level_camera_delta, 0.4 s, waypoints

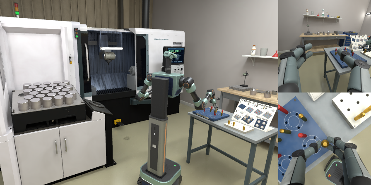R 978 772 2217, 38 92 -3, -6 0 -100, 11, tips 0 -15 146, 12 13 146, -12 13 147. L 488 598 2593, 97 0 26, 26 1 -97, 66, tips 0 42 145, 12 -41 147, -12 -41 147. Base. Camera 926, 0 25 97, 100 -2 0

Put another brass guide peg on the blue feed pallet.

R487547512500500501489t500509496i500494497m500492497 L500500499500500500501t500501500i500499500m500499500 B500500500
